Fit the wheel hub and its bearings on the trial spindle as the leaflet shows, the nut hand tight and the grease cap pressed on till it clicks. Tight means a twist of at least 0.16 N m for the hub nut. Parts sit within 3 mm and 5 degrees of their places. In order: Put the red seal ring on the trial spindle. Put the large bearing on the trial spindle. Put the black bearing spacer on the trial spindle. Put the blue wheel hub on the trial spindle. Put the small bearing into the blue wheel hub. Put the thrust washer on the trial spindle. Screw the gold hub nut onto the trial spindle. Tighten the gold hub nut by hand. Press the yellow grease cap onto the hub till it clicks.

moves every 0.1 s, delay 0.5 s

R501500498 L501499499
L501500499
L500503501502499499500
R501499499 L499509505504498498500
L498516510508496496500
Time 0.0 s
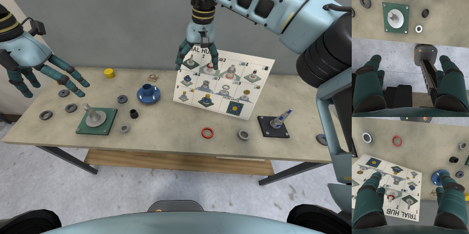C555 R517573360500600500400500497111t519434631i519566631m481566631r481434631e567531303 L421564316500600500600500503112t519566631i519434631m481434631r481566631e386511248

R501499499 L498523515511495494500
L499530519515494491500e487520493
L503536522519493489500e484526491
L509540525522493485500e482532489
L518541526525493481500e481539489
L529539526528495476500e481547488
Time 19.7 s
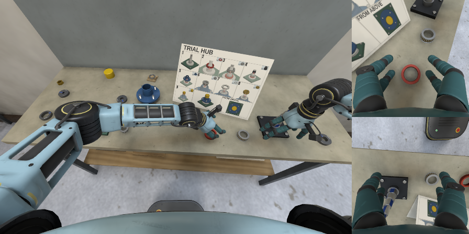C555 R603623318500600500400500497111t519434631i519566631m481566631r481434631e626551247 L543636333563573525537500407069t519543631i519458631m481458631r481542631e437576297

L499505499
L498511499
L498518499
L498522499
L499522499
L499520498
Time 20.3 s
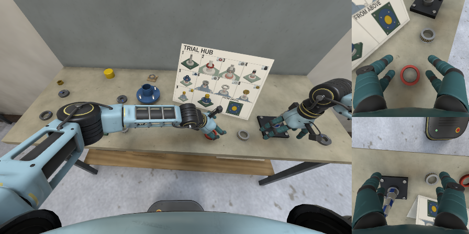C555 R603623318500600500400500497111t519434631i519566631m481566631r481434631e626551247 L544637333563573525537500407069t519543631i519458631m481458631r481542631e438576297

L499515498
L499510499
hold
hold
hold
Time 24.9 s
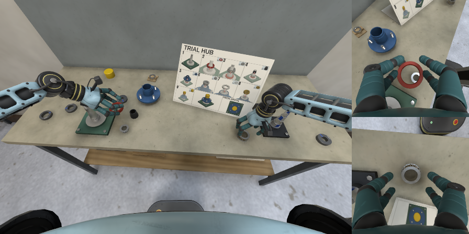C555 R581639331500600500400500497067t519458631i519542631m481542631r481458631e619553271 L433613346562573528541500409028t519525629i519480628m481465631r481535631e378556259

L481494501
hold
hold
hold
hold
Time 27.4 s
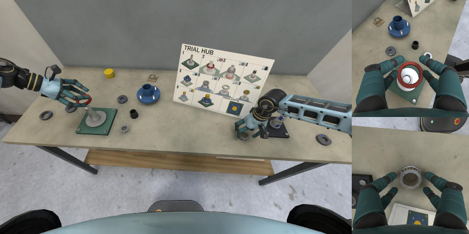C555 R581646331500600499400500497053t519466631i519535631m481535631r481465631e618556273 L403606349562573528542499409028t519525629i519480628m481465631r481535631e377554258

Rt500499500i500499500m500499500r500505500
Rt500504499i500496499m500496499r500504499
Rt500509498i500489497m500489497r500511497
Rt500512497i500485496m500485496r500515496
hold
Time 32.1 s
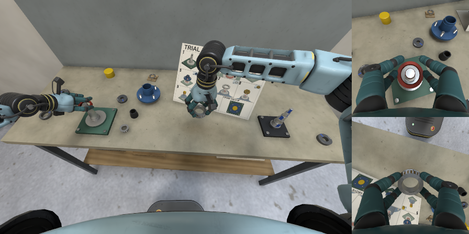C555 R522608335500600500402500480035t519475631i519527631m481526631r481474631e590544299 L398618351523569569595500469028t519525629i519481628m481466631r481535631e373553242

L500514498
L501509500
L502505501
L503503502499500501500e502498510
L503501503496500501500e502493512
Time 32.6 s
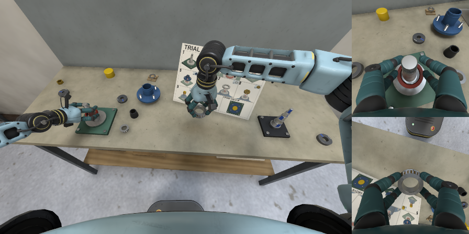C555 R522608335500600500402500480035t519475631i519527631m481526631r481474631e590544299 L397631350525562574595500469028t519525629i519481628m481466631r481535631e374557244

L503501504492500503500
L502501504489500504500
L501503503489500504500
L501505502491499504500
L501507500
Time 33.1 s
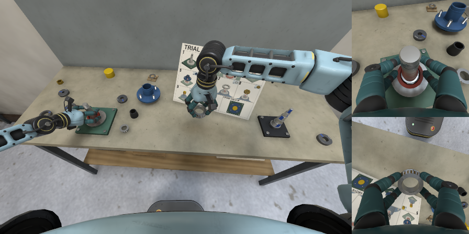C555 R522608335500600500402500480035t519475631i519527631m481526631r481474631e590544299 L398636350525562574595500469028t519525629i519481628m481465631r481535631e375558246

L501507499
L501506498
L501505498
hold
L501501499
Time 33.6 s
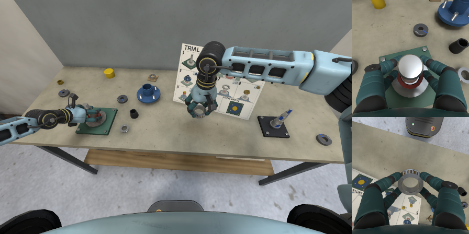C555 R522608335500600500402500480035t519475631i519527631m481526631r481474631e590544299 L398638352522571566595500469028t519525629i519481628m481465631r481535631e376557251

L501500499
hold
hold
L501498499t500502501i500498501m500514498r500486498
L501496499t500509501i500489502m500505499r500495499
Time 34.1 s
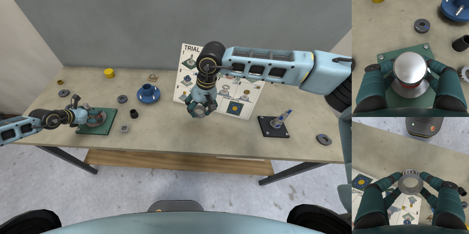C555 R522608334500600500402500480035t519475631i519527631m481526631r481474631e590544299 L398641352521573565595500469028t519525629i519481628m481465631r481535631e376557253

L501489499t500516502i500479503m500494500r500506500
L501479499t500517501i500478502m500491500r500509500
L501467498m500490500r500510500
L501457498m500494500r500506500
L502450499
L502447499
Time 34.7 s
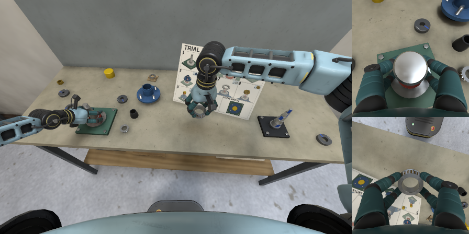C555 R522608334500600500402500480035t519475631i519527631m481526631r481474631e590544299 L398640352521573565595500469038t519530630i519476630m481465631r481535631e376557253

L502447500498501500500
L502449500494501501500
L502457500487501504500
L502466501479500507500
L502478502469500511500e512489546
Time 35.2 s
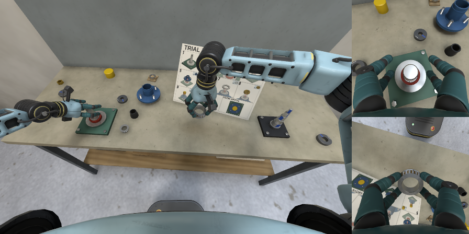C555 R522608334500600500402500480035t519475631i519527631m481526631r481474631e590544299 L398626352521573565595500469071t519544631i519457631m481456631r481544631e374554248

Re499498500 L502487502462500513500e521486563
L503492503460500514500
L503495502462500514500
L504495501469500512500
L504496499478500509500
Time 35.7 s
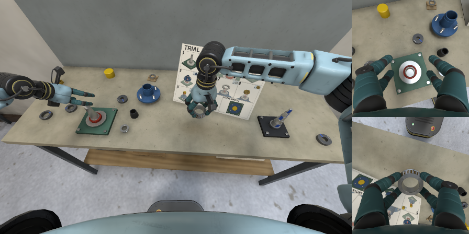C555 R522608335500600500402500480035t519475631i519527631m481526631r481474631e590544299 L398610352518583554595500469071t519544631i519457631m481456631r481544631e374551247

L503497499487500505500
hold
hold
hold
hold
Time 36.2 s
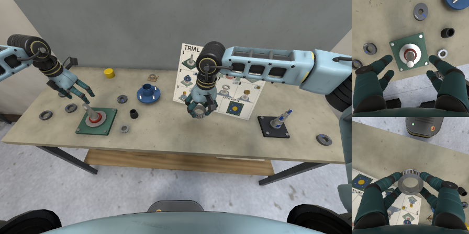C555 R522608334500600500402500480035t519475631i519527631m481526631r481474631e589544298 L398608352503600508595499469071t519544631i519457631m481456631r481544631e383546269

hold
B503501506
B507502516
B512504528
B517507539
B522509550
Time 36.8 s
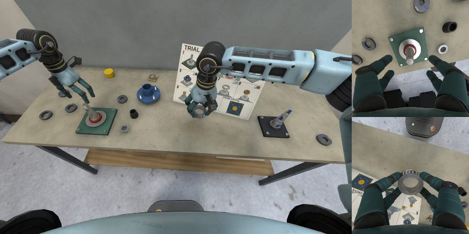C555 R522608334500600500402500480035t519475631i519527631m481526631r481474631e590544299 L398608352501600500595500469071t519544631i519457631m481456631r481544631e387546276

B525510559
B528511566
B531513573
B534514578
B535515581
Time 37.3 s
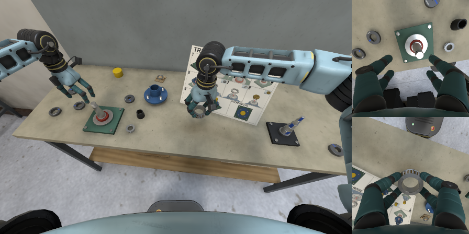C555 R522608335500600500402500480035t519475631i519527631m481526631r481474631e589544300 L398607352500600500595500469071t519544631i519457631m481456631r481544631e387546277

B535515582
B534515581
B533514579
B532514575
B530512569
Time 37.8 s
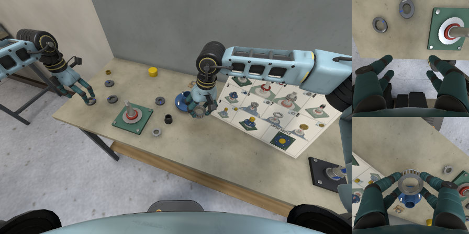C555 R522608334500600500402500480035t519475631i519527631m481526631r481474631e589544299 L398607352500600500595500469071t519544631i519457631m481456631r481544631e387546276

B527511561
B522509552
B518507543
B514505532
B509503520
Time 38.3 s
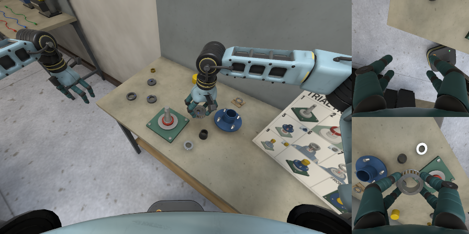C555 R522608334500600500402500480035t519475631i519527631m481526631r481474631e590544298 L398608352500600500595500469071t519544631i519457631m481456631r481544631e387545275

B504502509
hold
R502499498
hold
hold
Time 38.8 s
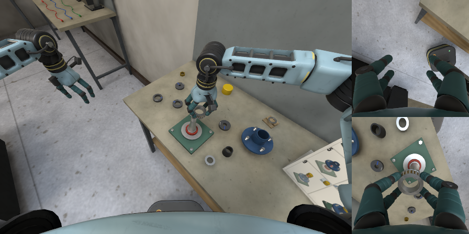C555 R522608334500600500402500480035t519475631i519527631m481526631r481474631e590544298 L398608351501600500595499469071t519544631i519457631m481456631r481544631e388545275

hold
R500499497
R499499495
R498501493
R498503492
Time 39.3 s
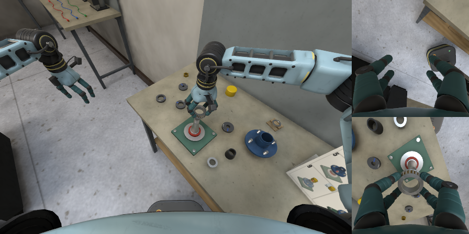C555 R522608334500600500402500480035t519475631i519527631m481526631r481474631e589544299 L398607352500600500595500469071t519544631i519457631m481456631r481544631e387546276

R498507493
R499510495
R500511497
R501510498
R501507499
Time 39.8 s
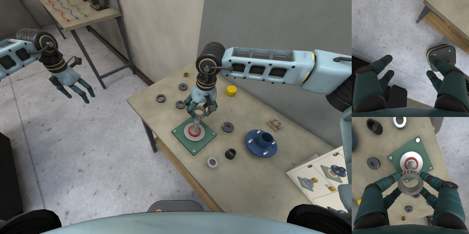C555 R522608333500600500402500480035t519475631i519527631m481526631r481474631e590544299 L398608352500600500595500469071t519544631i519457631m481456631r481544631e387546276

R501505499
hold
hold
hold
hold
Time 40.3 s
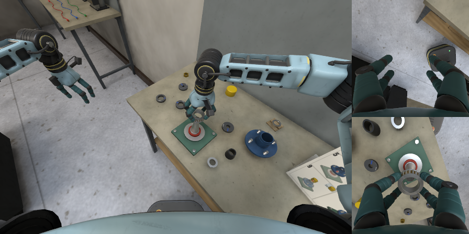C555 R521612332500600500402500480035t519475631i519527631m481526631r481474631e589545299 L398608352500600500595500469071t519544631i519457631m481456631r481544631e387546276

R501503499
R502507499
R502516499
R502523499
R502530499
R501534499
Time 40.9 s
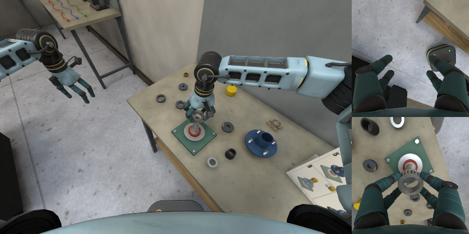C555 R521614332500600500402500480035t519475631i519527631m481526631r481474631e589546299 L398608352500600500595500469071t519544631i519457631m481456631r481544631e387546276

R501536499
R501536499
R501533499
R501529498
R501522498
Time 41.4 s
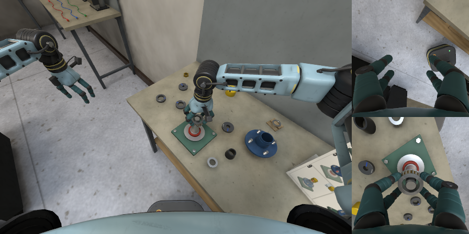C555 R521622332500600500402500480035t519475631i519527631m481526631r481474631e589549299 L398608352500600500595500469071t519544631i519457631m481456631r481544631e387546276

R501516499
R501511499
R501507499
hold
hold
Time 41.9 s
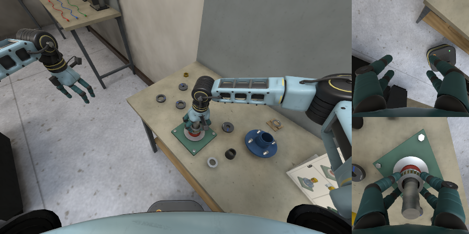C555 R521635332500600499402500480035t519475631i519527631m481527631r481474631e587556300 L398608352500600500595500469071t519544631i519457631m481456631r481544631e387546276

hold
Rt500506499i500490498m500490498r500510498
R501498499t500500501i500499500m500499500r500499500
R501490499t500498500i500502500m500502500r500498500
R501480499t500496500i500504500m500504500r500496500
R501466499t500492500i500508500m500507500r500492500
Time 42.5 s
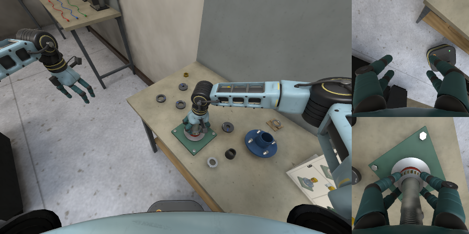C555 R521639332500600500402500480035t519475631i519527631m481527631r481474631e586558300 L398608352500600500595500469071t519544631i519457631m481456631r481544631e387546276

R502456498i500507500r500493500e506478499
R502449498t500495500i500504500
R503447495m500502500
R505454488
R509464479
R517482466
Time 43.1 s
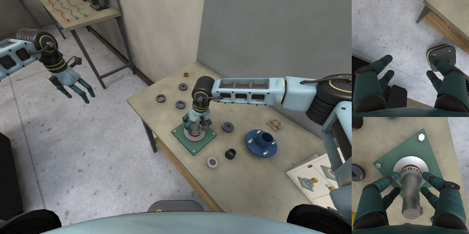C555 R521633332500600500402500480048t519468631i519532631m481532631r481469631e587556300 L398608352500600500595500469071t519544631i519457631m481456631r481544631e387546276

R524497457
R532512452
R538521453
R545527458
R550531465
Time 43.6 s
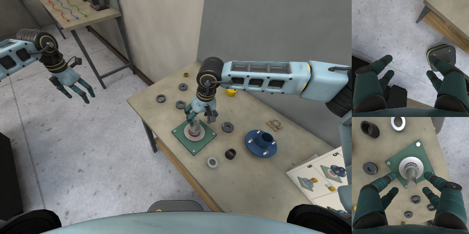C555 R523615329500600501402500480053t519465631i519535631m481535631r481465631e592547298 L398608352500600500595500469071t519544631i519457631m481456631r481544631e388546276

R554533473e538508457
R556534481
R551533488
R544532492
R532527495
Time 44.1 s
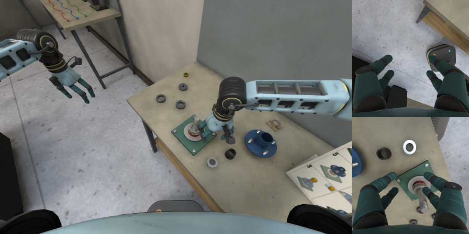C555 R537620312500600501402500480053t519465631i519535631m481535631r481465631e606548288 L398608352501600500595500469071t519544631i519457631m481456631r481544631e387546276

R521522497
R511515498
R505509499
R502505499
hold
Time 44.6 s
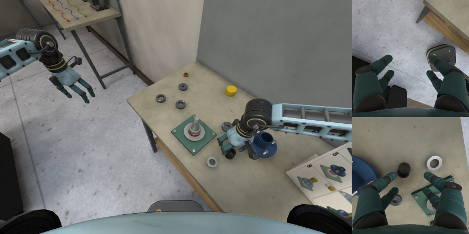C555 R556633307499600500402499480053t519465631i519535631m481535631r481465631e618552272 L398607352500600500595500469071t519544631i519457631m481456631r481544631e387546276

hold
hold
R500499499
hold
R499499499
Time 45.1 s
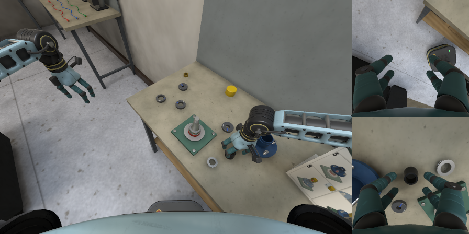C555 R560639306500600500402500480053t519465631i519535631m481535631r481465631e620554269 L398608352500600500595500469071t519544631i519457631m481456631r481544631e387546276

R499499499
R499499499
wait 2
R500505499t500505500i500495500m500495500r500505500
R499511499
R499519499t500505500i500495500m500495500r500505500
R499523499t500505500i500495500m500495500r500505500
R500524499t500505500i500495500m500495500r500505500
R500521499t500505500i500495500m500495500r500505500
R500516499t500505500i500494500m500495500r500505500
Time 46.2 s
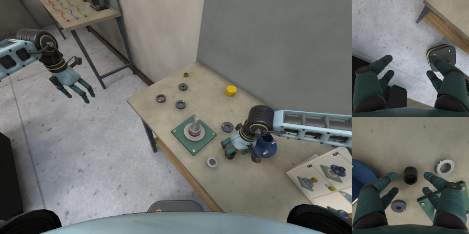C555 R560639306500600500402500480052t519466631i519534631m481534631r481466631e620554269 L398608352500600500595500469071t519544631i519457631m481456631r481544631e387546276

R500510499t500505500i500494500m500495500r500505500
Rt500505500i500494500m500495500r500505500
Rt500505500i500494500m500495500r500505500
Rt500500499i500494500m500495500r500505500
Rt500499500i500500499m500497500r500501500
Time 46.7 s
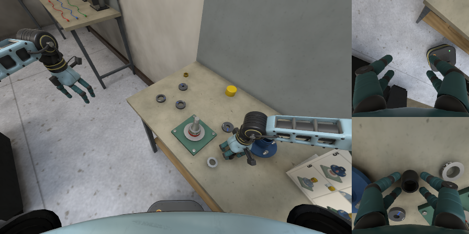C555 R560647306500600500402500480036t519474631i519527631m481527631r481473631e618557272 L398608352500600500595500469071t519544631i519457631m481456631r481544631e387546276

Rt500505498i500493497m500494498r500506498
Rt500510498i500488496m500489496r500512496
Rt500510497i500487496m500489496r500513496
hold
Rm500489496
R500495499
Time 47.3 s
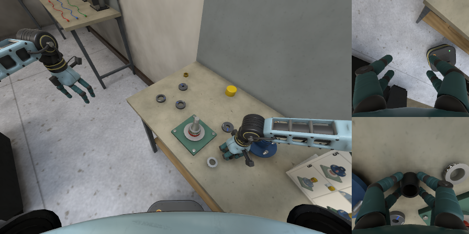C555 R560650307500600500402500480027t519478631i519521632m481520632r481478632e618558273 L398608352500600500595500469071t519544631i519457631m481456631r481544631e387546276

R500489499
R497478501
R494468504500499500500
R487457509500498500500e496485508
R479451513500497500500t499508498i500486496m500488496r500513496
R471449519500497500500t499510497i500484495m500486495r500515495
R465450523500497500500t499511497i500483494m500484494r500516494
R461452526500496500500
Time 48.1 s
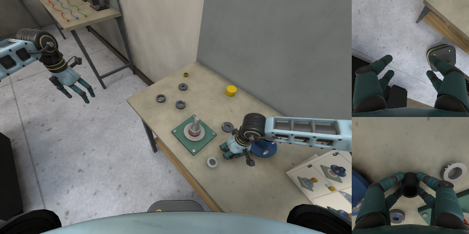C555 R559647306500600500402500480023t519481631i519520631m481519631r481480631e618557272 L398608352500600500595500469071t519544631i519457631m481456631r481544631e387546276

R458454527500496500500
R456456528500496500500
R455459529
R454464530500498501500e457483535
R454471530500498501500e456485532
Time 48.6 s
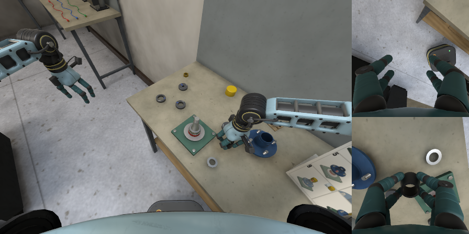C555 R551629312500600500403500476022t519481631i519519631m481519631r481480631e615551277 L398608352500600500595500469071t519544631i519457631m481456631r481544631e387546276

R460481526e459492527
R467491521e465497521
R478501514e476504514
R488509508e486505508
R495512503
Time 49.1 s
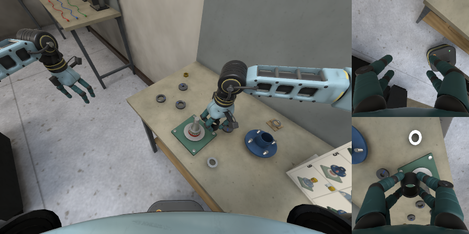C555 R534613324501600500404500472022t519481631i519519631m481519631r481481631e602545291 L398608352500600500595500469071t519544631i519457631m481456631r481544631e387546276

R499512500
R501509499
R501506499
hold
R501501499
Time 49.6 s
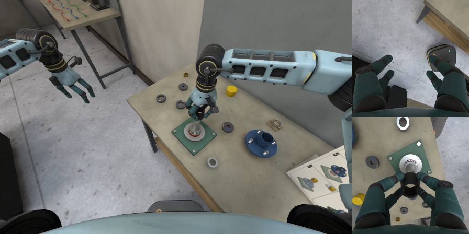C555 R521609332500600499404500471022t519481631i519519631m481519631r481481631e590543299 L398608352500600500595500469071t519544631i519457631m481456631r481544631e388546276

R501500499
hold
hold
hold
hold
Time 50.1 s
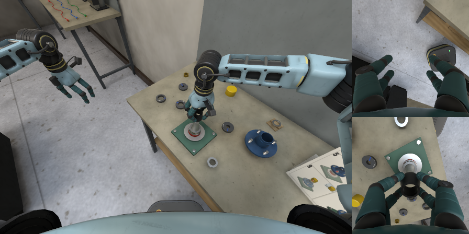C555 R521613332500600499404500471022t519481631i519519631m481519631r481481631e589545299 L398608352500600500595500469071t519544631i519457631m481456631r481544631e387546276

R502500499
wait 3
R501503499
R502508499
R502517498
R502524498
R502531498
R502535499
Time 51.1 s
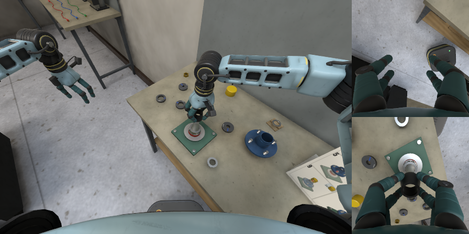C555 R521613332500600500404500471022t519481631i519519631m481519631r481481631e589545299 L398608352500600500595500469071t519544631i519457631m481456631r481544631e387546276

R501534499
R501531499
R501525498
R502519498
R502513498
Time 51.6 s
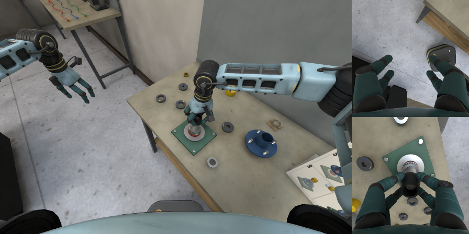C555 R521622332500600499404500471022t519481631i519519631m481519631r481481631e589548299 L398608352500600500595500469071t519544631i519457631m481456631r481544631e387546276

R502508499
hold
hold
hold
R502499499t500505498i500491497m500492497r500508497
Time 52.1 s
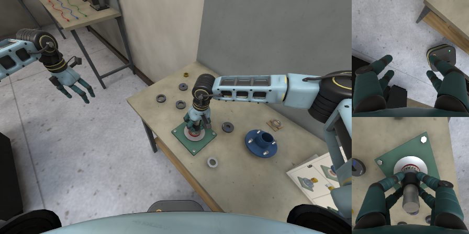C555 R521633332500600499404500471022t519481631i519519631m481519631r481481631e587554300 L398608352500600500595500469071t519544631i519457631m481456631r481544631e387546276

R502497499t500499500i500499500m500499500r500499500
R502489499t500498500i500502500m500502500r500498500
R501479498t500496500i500504500m500504500r500496500
R501465498t500489500i500510499m500510499r500489500
R502455499t500479500i500521499m500521499r500478500
R506451498t500480500i500520500m500520500r500480500
R514452497i500514500m500514500
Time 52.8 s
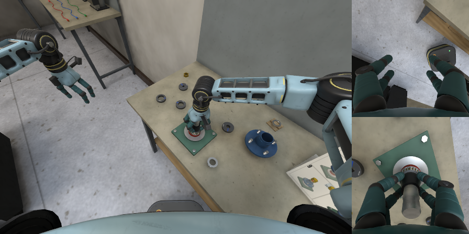C555 R522634332500600500404500471024t519481631i519521631m481520631r481480631e587555300 L398608352500600500595500469071t519544631i519457631m481456631r481544631e388546276

R526461494e523479486
R540472491e531486480
R553484488e539491472
R563494486
R568501484
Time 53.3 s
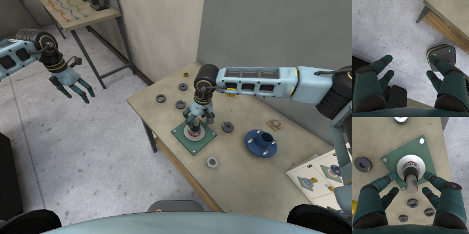C555 R522621332500600500404500471059t519462631i519537631m481537631r481463631e589549299 L398608352500600500595500469071t519544631i519457631m481456631r481544631e387546276

R570506484
R571508484
R571509484
R571510484
R570512483
